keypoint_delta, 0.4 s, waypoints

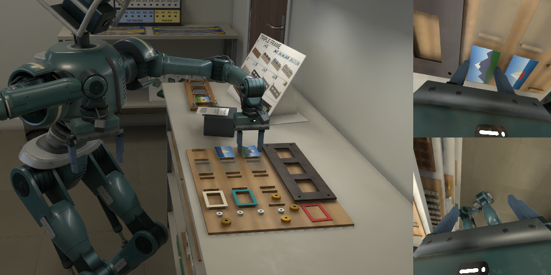R -263 573 1172, 0 100 0, -84 0 -54, 110. L 159 685 1532, 0 100 0, -99 0 -15, 56. Base. Camera 1513, 1 39 92, 100 -3 0

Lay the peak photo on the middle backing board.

L495440514510499501492499498 B500500500
